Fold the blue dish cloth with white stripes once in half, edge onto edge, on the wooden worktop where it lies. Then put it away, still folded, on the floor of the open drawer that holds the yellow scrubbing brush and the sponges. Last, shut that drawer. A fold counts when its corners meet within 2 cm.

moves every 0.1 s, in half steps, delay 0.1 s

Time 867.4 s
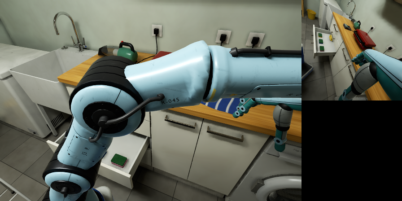C539 R575589327500600500462500593114t518487647i525624648m505625649r485625645l467623622e483540303

hold
R505498520500506500500t500503501i500496501m500496500r500496500l500497501
R512498549500516500500t500507501i500493501m500493500r500493500l500495503
R520498584500526500500t500510501i500491500m500490500r500490500l500493503
R524496608500534500500t500510500i500491500m500490500r500490500l500494503
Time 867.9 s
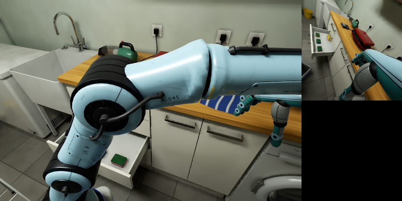C539 R577589334500600500469500595104t518495648i525616650m505617649r485617645l467618625e482540305

R528496626500540500500t500510500i500491500m500490500r500490500l500495502
R532494633501542497500t500510500i500490500m500490500r500490500l500495502
R533496635501544497500t500511500i500490500m500489500r500490500l501493503
R531494636501544497500t500511500i500490500m500489500r500490500l501492503
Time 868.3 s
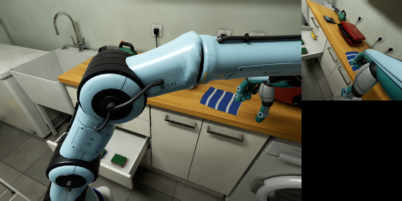C539 R582588356499600499493501600077t518508648i525603649m505604649r485604645l467610628e482540312

R531496636504544498500t500510500i500490500m500489500r500489500l501490502
R531494636504544498500t500509500i500489500m500490500r500489500l500490500
R532496633503542496500t500509500i500489500m500490500r500489500l500490500
R531496631501542497500t500509500i500495500m500495500r500495500l500491500
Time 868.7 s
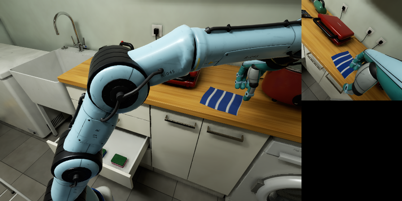C539 R588587379499600499519501598051t518520648i525589649m505590649r485590645l468596630e483541320

R528496620501538497500t500503500i500495500m500495500r500495500l500490500
R524494602501532497500t500503500m500496500l500497500
R515496570503522496500t500501500i500498500m500499500r500497500l500497500
R509498538t500508498i500496499m500498499
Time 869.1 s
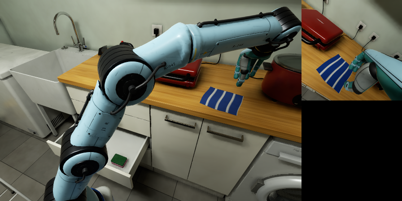C539 R592587397499600499538501593041t518525648i525584649m505585649r485585645l468589630e485544328

Rt500502500i500499500m500499500l500500499
R502500504502502499500t500503500i500498500m500499500l500499500
Rt500498500i500501500
Rt500499500
R499506503
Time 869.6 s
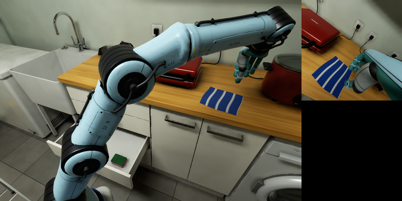C539 R593587399500600500540500592037t518528648i525583649m505584649r485584645l467587630e485544329

R494526516500506500500
R491550533500510500500
R485576549500514500500
R483590559500518500500
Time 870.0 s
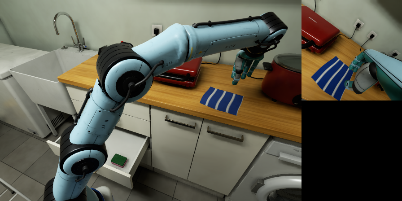C539 R591594403500600500544500590038t518528648i525583649m505584649r485584645l467587630e483543330

R482602564499520498500
R482602564499520498500
R484600556499516498500
R487594544500512500500
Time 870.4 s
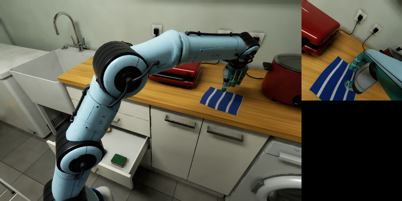C539 R588611414500600500554501584038t518528648i525583649m505584649r485584645l467587630e481544335

R492582526502508499500
R494564512
R499538503
hold
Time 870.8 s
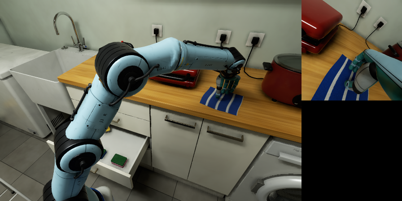C539 R587623417500600500557500582038t518528648i525583649m505584649r485584645l467587630e481545337

hold
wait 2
R496504497
R496506495
R495510494
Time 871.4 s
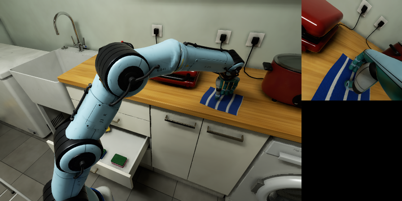C539 R587624417500600500557500582038t518528648i525583649m505584649r485584645l467587630e481545337

R498510496
R499512498
R500512500
R500500500
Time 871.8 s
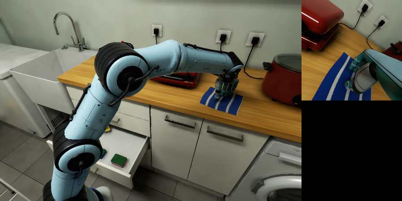C539 R587626416500600500557500582038t518528648i525583649m505584649r485584645l467587630e481545336

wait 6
R503500505
R509502514
R515502528
R522502536
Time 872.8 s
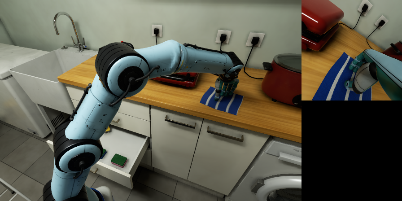C539 R588626418500600500557500582038t518528648i525583649m505584649r485584645l467587630e482546338

R525504544
R525504544
R526504545
R527504547
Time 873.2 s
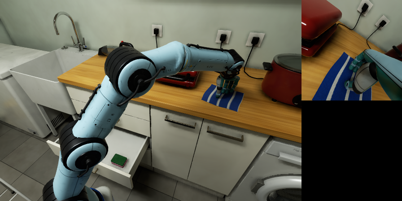C539 R592626425500600500557500582038t518527648i525583649m505584649r485584645l467587630e487551343

R526504545500500500500
R524504542
R519504531t500501501i500501501
hold
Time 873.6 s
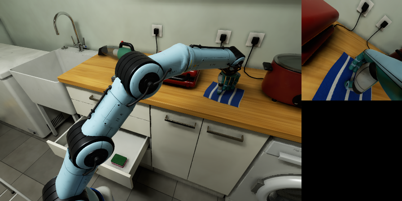C539 R596626432500600500557500582038t518527648i525583649m505583649r485584645l467587630e492556347

hold
Ri500502500
Rt501502499
Ri500502500
Rt501506499i500498500m500498500r500498500l500498500
Rt500506500i500495500m500496500r500495500l500496500
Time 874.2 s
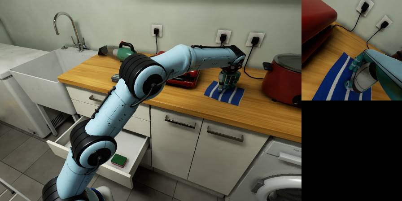C539 R597626434500600500557500582037t518528648i525583649m505583649r485584645l467587630e493556348

R500506500m500496500r500495500l500496500
Rt500504500i500495500m500496500r500495500l500495500
Rt500505500i500495500m500496500r500495500l500495500
Ri500495500m500496500r500495500l500495500
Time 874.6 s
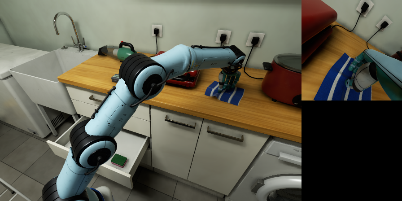C539 R597626434500600500557500582028t518533648i525578649m505578649r485578645l467581630e493556348

R500508500t500506500i500494500m500496500r500495500l500494500
Rt500506499i500494500m500495500r500495500l500494500
R500508500t500507499i500494500m500495500r500495500l500494500
Rt500507499i500494499m500495500r500495500l500494500
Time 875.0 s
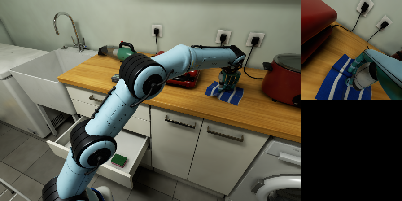C539 R597626434500600500557500582016t518537648i525571650m505572649r485571645l467573630e493557348

Ri500494500m500495500r500495500l500494500
Rt500504500i500495500m500495500r500495500l500494500
Rt500504500i500495500m500496500r500495500l500494500
Rt500504500i500494499m500495500r500495500l500494500
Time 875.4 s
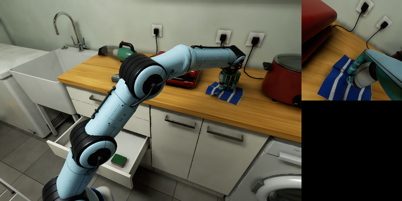C539 R597626434500600500557500582003t518544648i525564649m505566649r485565645l467565630e493556348

Rt500504500i500494499m500496500r500494500l501495499
Rt500505500m500496500r500495500
Rt500506500m500496500
Rt500501499m500495500
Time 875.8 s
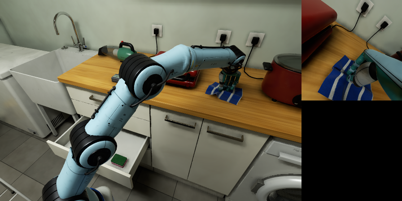C539 R597625434500600500557500582000t518546649i525561650m505561649r485558645l468560630e493556348

Rt500507498i500495499m500499500
Rt501514495i499492497m500498498
Rt501520494i499489496m500497498
Rt502520493
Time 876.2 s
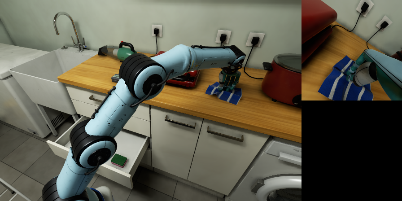C539 R597626434500600500557500582000t518547648i525557649m505558648r485557645l468560629e493556348

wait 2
Rt503517494
R499502498
R498488496
R494470492502500499500
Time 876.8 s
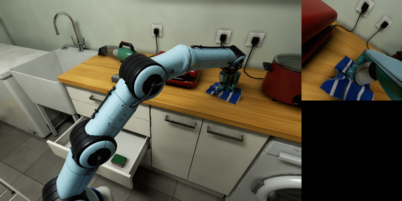C539 R597626434500600500557500582000t516550648i526558649m505558648r485557645l468560629e492556348

R487456482506500495500
R480452472511500490500
R484468476510500493500i498490496
hold
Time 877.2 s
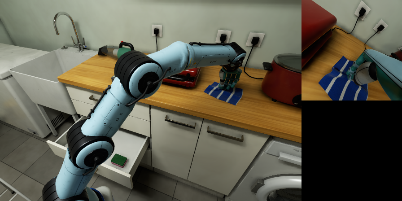C539 R595619431503600504557495582000t516551647i526558649m504558649r485557645l468560629e487551343

R498498496502500499500
R499500498t502501500i499500499m500502500r500504500l500504500
Rt502502500
Rt502507498i499497498m501500499
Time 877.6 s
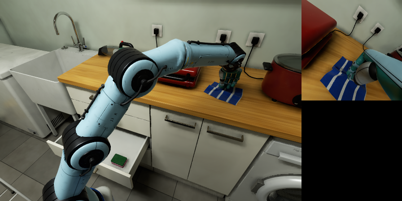C539 R595618430504600506557493582000t516551648i525561649m504560649r485559645l468562629e487550343

Rt502505499i499496499
Rt502501499i500498499m500499500
Rt501500499i500498499
hold
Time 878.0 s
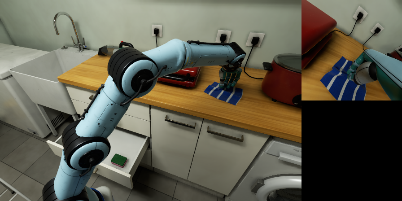C539 R595618430504600506557493582000t516551647i525562649m505560649r485561645l468563629e487550343

Rt501503499
R501500502500502500500t501502500i500499500m500501500r500501500l500501501
R504502505496506502500t501493501i500507501m500508501r500508501l498508501
R507504510495508504500t501481501i501518501m500515501r500520501l498517501
R510506511494510505500t501475500i500522500m500518500r500524500l500520500
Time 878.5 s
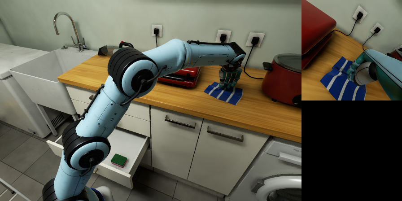C539 R595618430504600505558494581001t517547648i525566650m505565649r485567646l466569631e487551344

R510508513494512505500i500517500m500513499r500515499l501513500
R508508512495510503500i499509499m500512499r500507499l501509499
R507510510495508503500m500507500
R503514507t500500501i500500499
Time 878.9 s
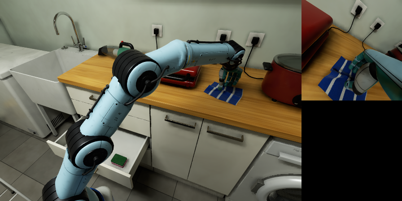C539 R597620432501600501563499577042t518525647i525586649m504584649r485586645l467587630e489553347

R502516504
R501516502
R501514502
hold
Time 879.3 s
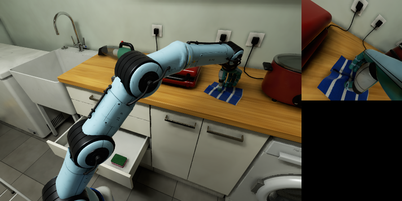C539 R597622433500600500564500577043t518525648i525586649m504586649r485587645l467589630e490554348

hold
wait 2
R500502500
R502508499
R500512500
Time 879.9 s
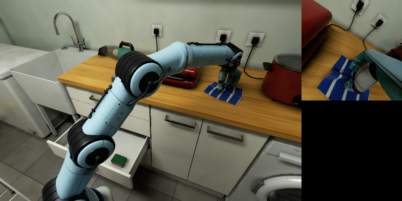C539 R597623433500600500564500577042t518525648i525586649m504586649r485587645l467589630e490555348

R500514500
R500512500
R500512500
R499512498
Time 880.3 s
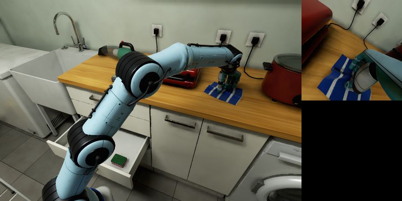C539 R597625433500600500564500577042t518525648i525586649m504586649r485587645l467589630e490555348

R500500500
Rt500500499
hold
hold
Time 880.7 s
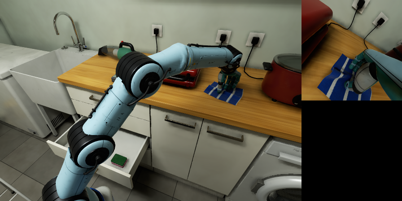C539 R597626433500600500564500577042t518526648i525586649m504586649r485587645l467589630e491555348

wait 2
Rm500499500r500499500l501498500
R499500498t500503500i500497500m500496500r500495500l501495500
R499504498t500504500i500496500m500495500l500495500
R499506498m500495500r500495500l500495500
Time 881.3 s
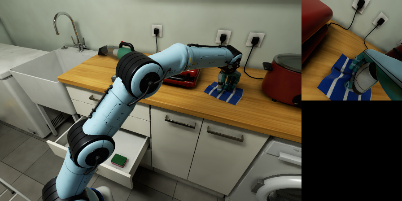C539 R597626433500600500564500577037t518528648i525583649m505582649r485583645l467585630e490555348

R500508500t500503500i500496500m500495500r500495500l500495500
R500510500t500503500m500495500r500495500l500495500
Ri500496500m500495500r500495500l500495500
Rt500504500i500496500m500495500r500495500l500495500
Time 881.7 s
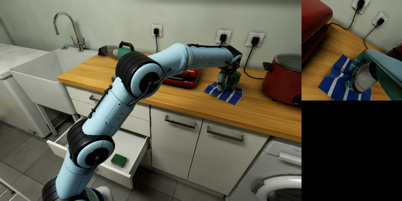C539 R597626433500600500564500577030t518529648i525579649m505576649r485577645l467578630e490555348

Rm500495500r500495500l500495500
Rt500504500i500496500m500495500r500494500l500495500
Rt500505500i500496500m500495500r500494500l500495500
Rt500505500i500496500m500495500r500494500l500495500
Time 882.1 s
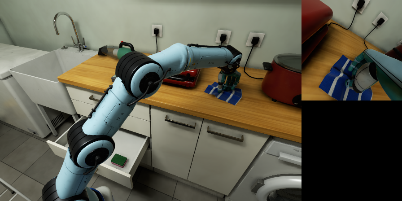C539 R597626433500600500564500577022t518532648i525574649m505570649r485569645l467572630e490555348

Rt500506500i500496500m500495500r500494500l500495500
R500508500t500506500i500496500m500495500r500494500l500495500
Rt500506500i500496500m500495500r500494500l500495500
Rt500507500i500496500m500495500r500494500l501495500
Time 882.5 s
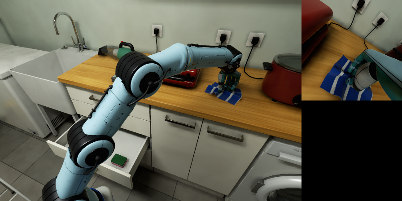C539 R597626433500600500564500577011t517537648i525569649m505563649r485562645l467565630e490555348

Rt500507500i500496500m500495500l501495500
R501510502t501507500i500496501m500495500
Ri500496500l500498500
Rt501502499i500494499
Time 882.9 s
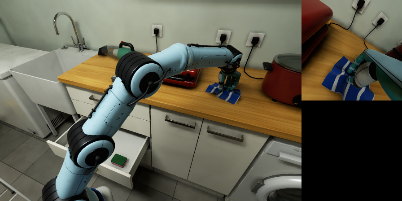C539 R597625433500600500564500577003t517541649i525565650m504559650r485558645l467560630e490555348

R500510500i500493499
hold
Rt500505499i499496499m500498499
Rt501511497i499497498m501497498
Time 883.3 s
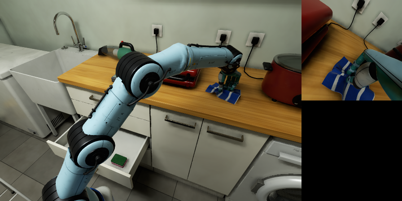C539 R597626433500600500564500577000t518541648i525560649m504558650r485558645l467560630e490555348

Rt502517495i499495497m501496498
Rt502520494i499492497m501495498
Rt502518494
hold
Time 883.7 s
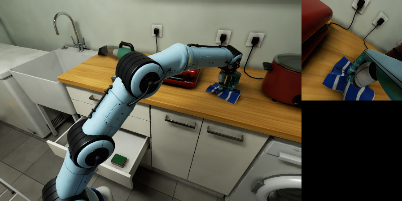C539 R597626433501600500564500577000t518544648i525561650m505558650r485558645l467560630e490555348

Ri499491496m500495497
hold
hold
hold
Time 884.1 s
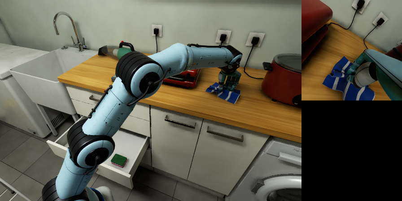C539 R597626433501600500564500577000t518544648i525561649m504558649r485558645l467560630e490555348

hold
R497490499
R496474495
R486458484507502497500
R479452474512502492500
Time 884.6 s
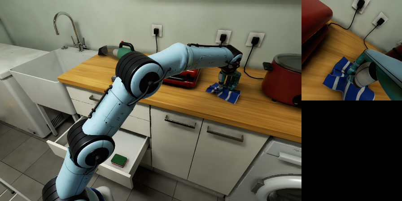C539 R597624433500600500564500577000t518544648i525562649m504558649r485558645l467560630e489553347

R480466476
R490484487505500496500
hold
R499498498
